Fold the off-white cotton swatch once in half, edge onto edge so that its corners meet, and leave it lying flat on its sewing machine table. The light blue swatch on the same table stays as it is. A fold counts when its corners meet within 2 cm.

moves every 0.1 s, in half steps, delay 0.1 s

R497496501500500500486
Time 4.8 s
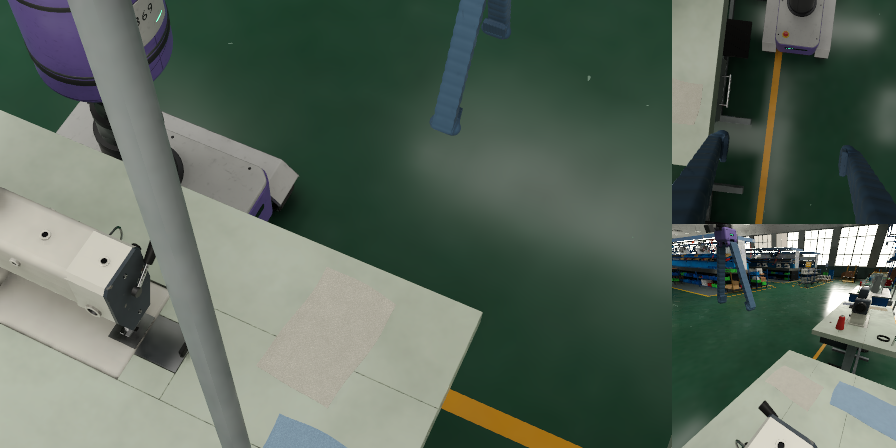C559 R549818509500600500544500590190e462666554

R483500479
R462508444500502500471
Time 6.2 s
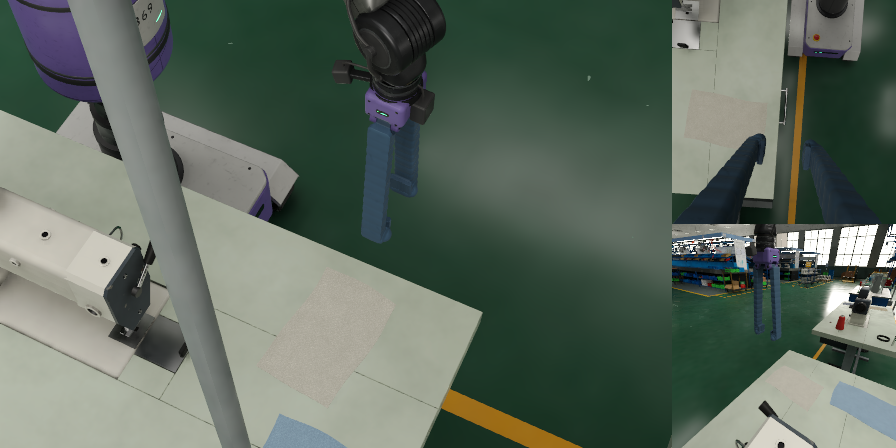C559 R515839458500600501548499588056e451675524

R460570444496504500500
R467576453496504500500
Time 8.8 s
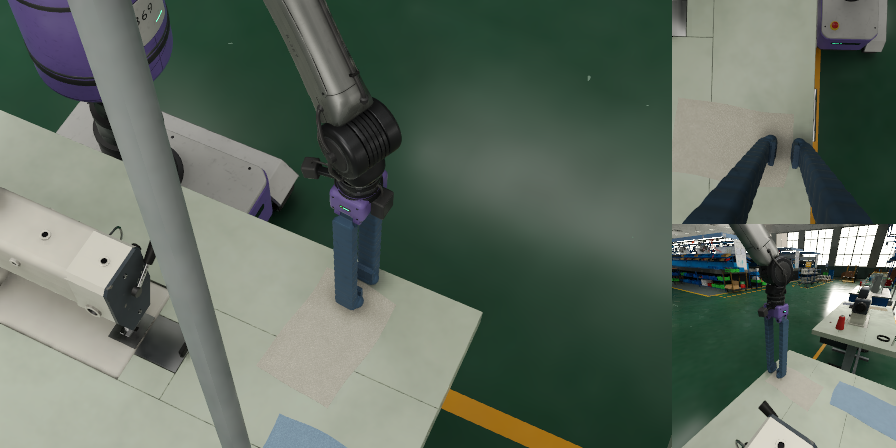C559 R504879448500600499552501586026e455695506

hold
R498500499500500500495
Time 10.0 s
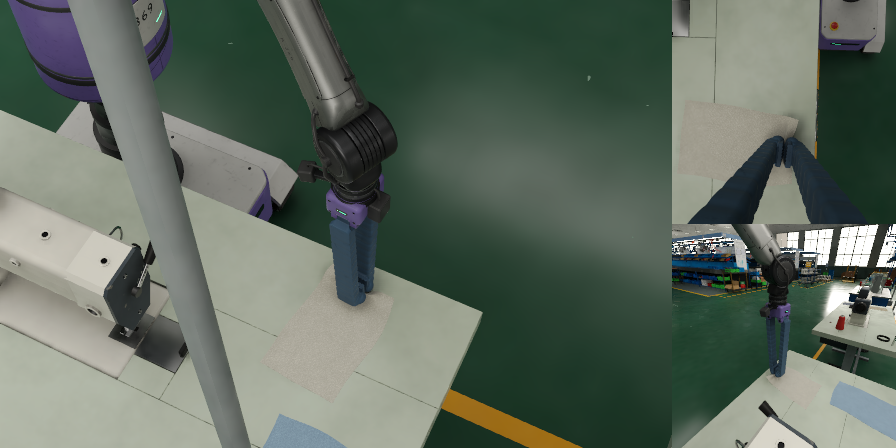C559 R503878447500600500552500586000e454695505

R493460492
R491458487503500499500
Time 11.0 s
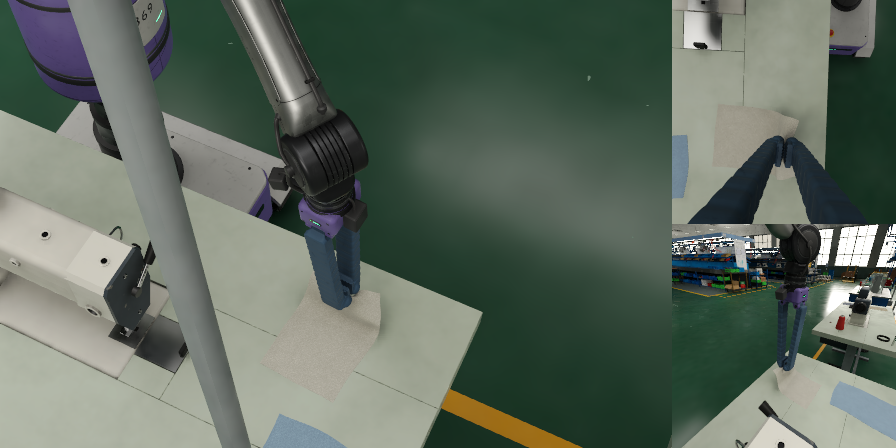C559 R497862437504600506551493586000e444690502

hold
hold
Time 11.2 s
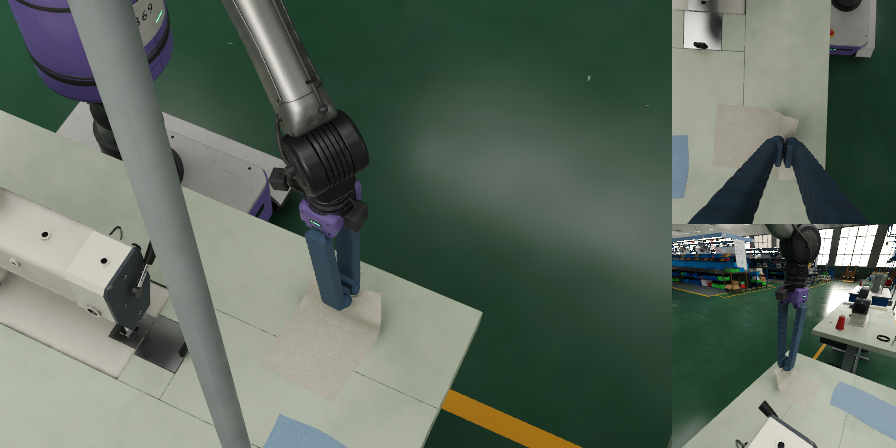C559 R497862437504600506551493586000e444690502

hold
hold
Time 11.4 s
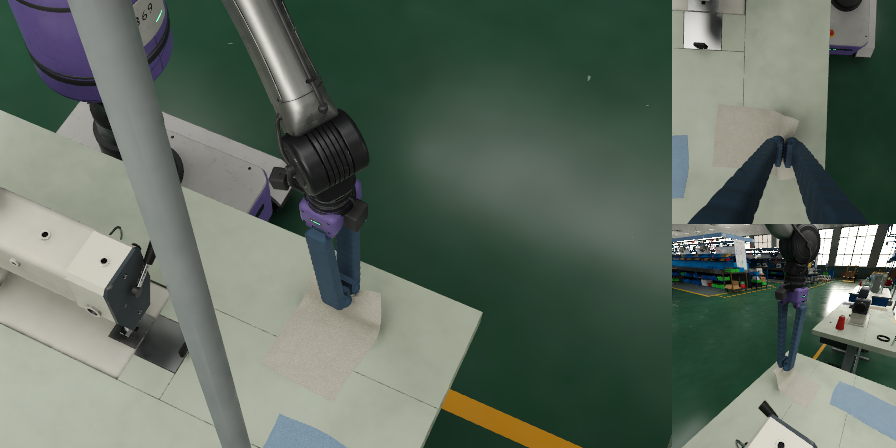C559 R497862437504600506551493586000e444690502

hold
hold
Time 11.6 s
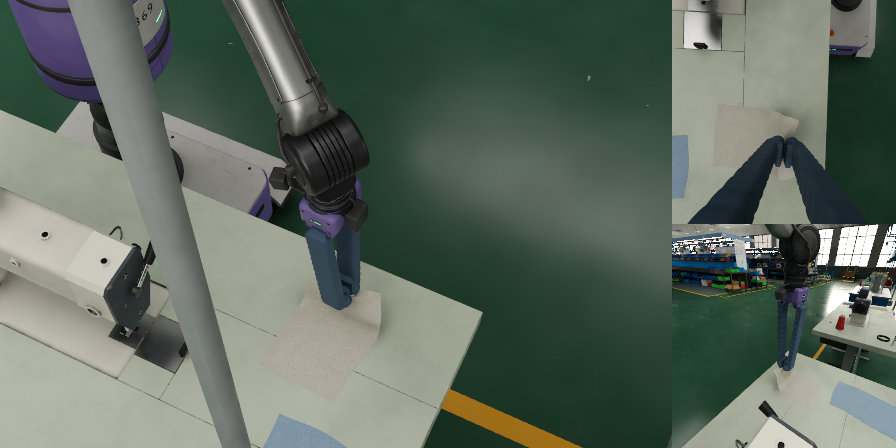C559 R497862437504600505551493586000e444690502

hold
hold
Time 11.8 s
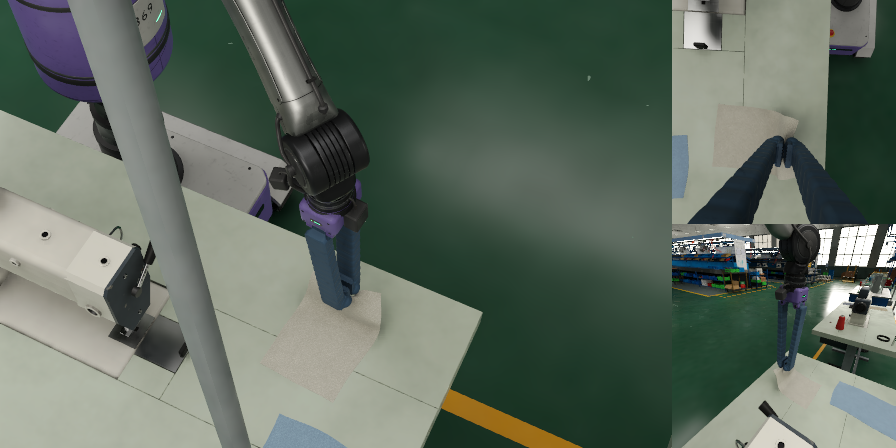C559 R497862437504600505551493586000e444690502

hold
hold
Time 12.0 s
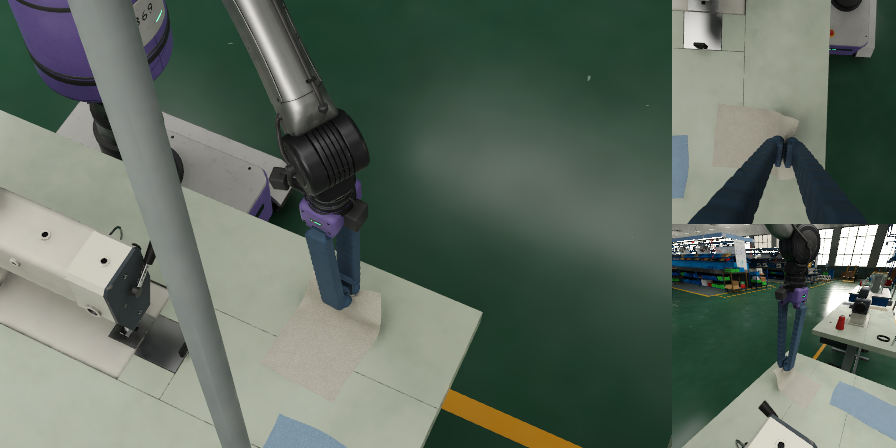C559 R497862437504600505551493586000e444690502

hold
hold
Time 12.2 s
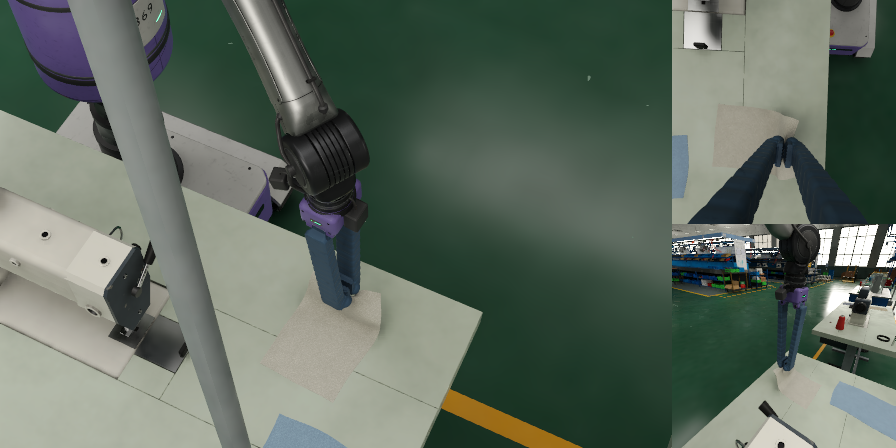C559 R497862437504600505551493586000e444690502

hold
hold
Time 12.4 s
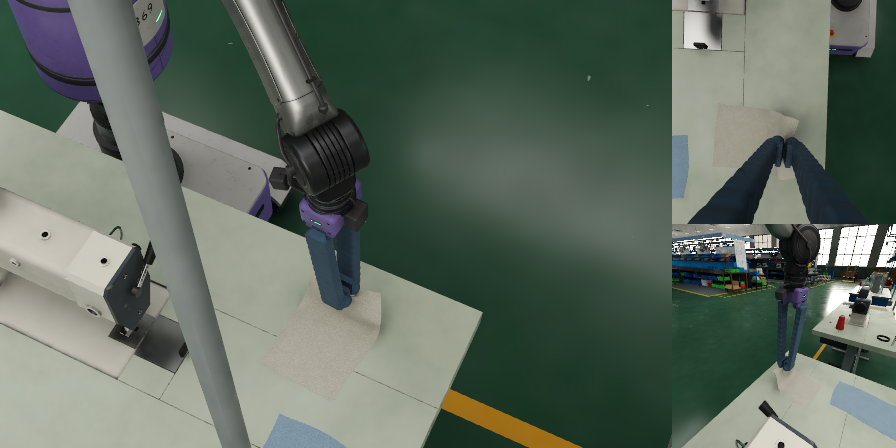C559 R497862437504600505551493586000e444690502

R482488476503498499500
R467480449506498496500
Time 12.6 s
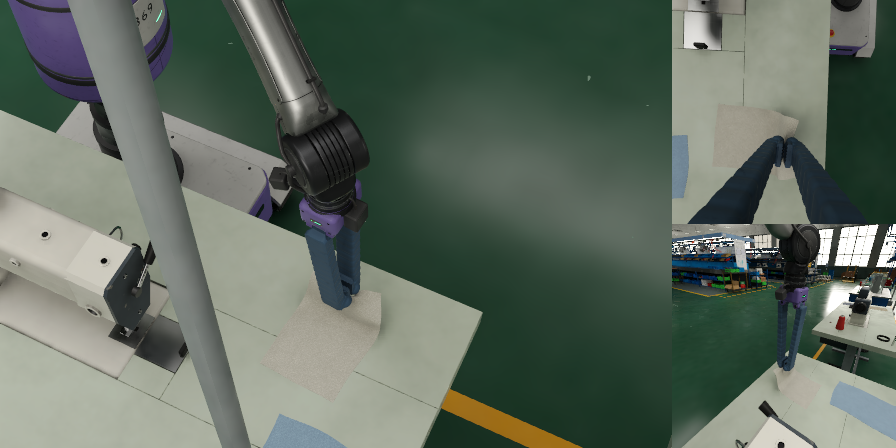C559 R497862437504600506551493586000e444690502

R459488437509498495500
R464500441507498494500
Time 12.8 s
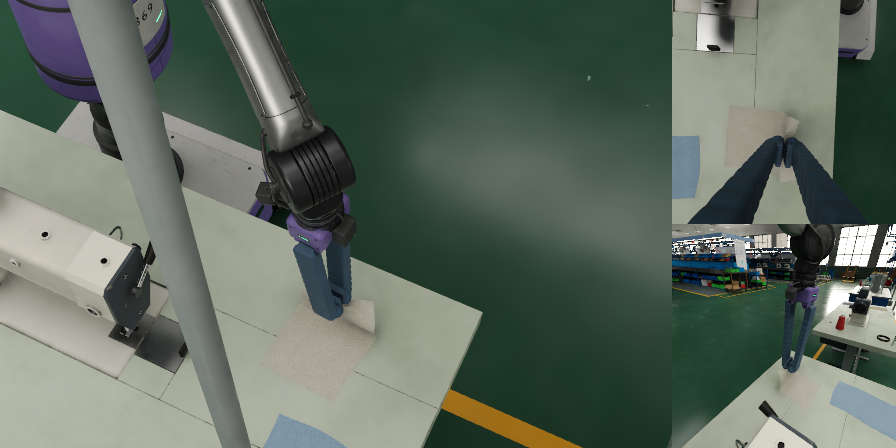C559 R492860430505600509551490586000e441692499

R469512448504498495500
R468520450504498497500
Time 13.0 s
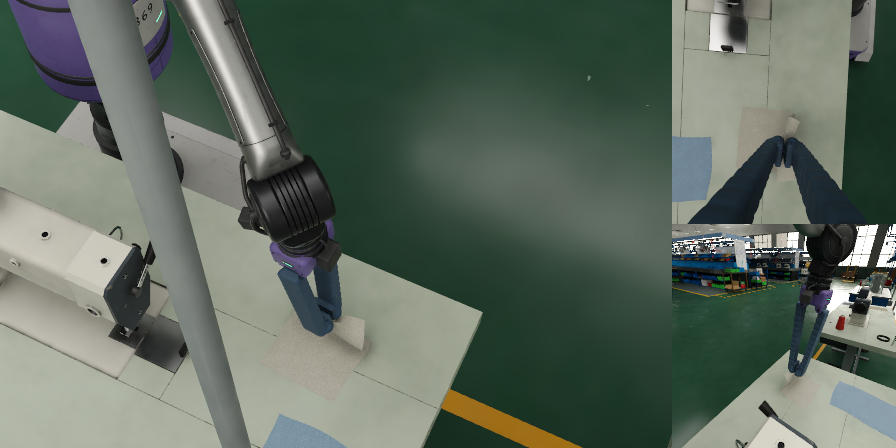C559 R489861424507599512550487586000e438697493

R472528456504500497500
R480532464504500497500
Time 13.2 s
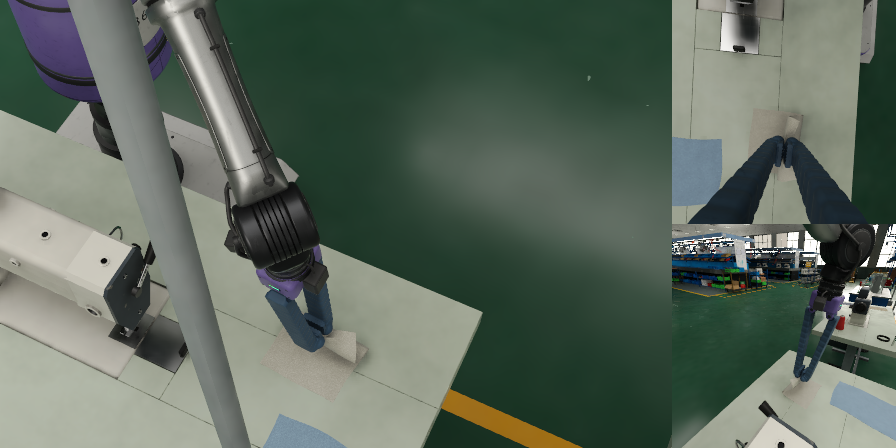C559 R486864418507599514549485586000e435702488

R482534472504500497500
R486534478502498496500
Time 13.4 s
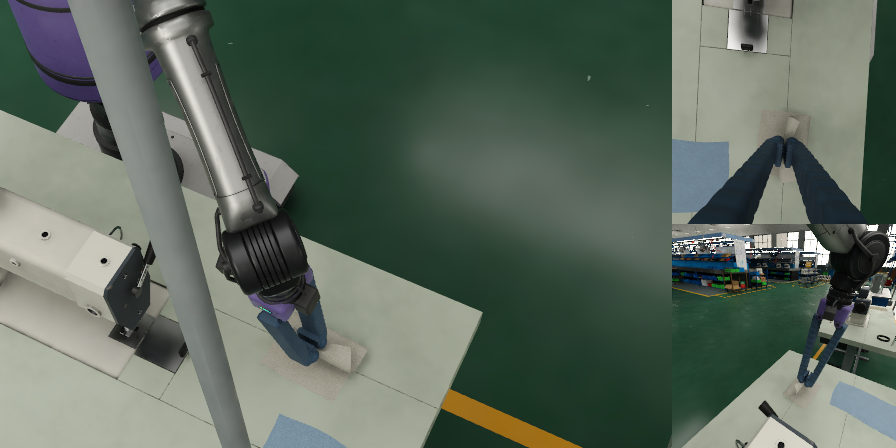C559 R484868414508598516549482586000e434708484

R488534483
R491528487501500498500
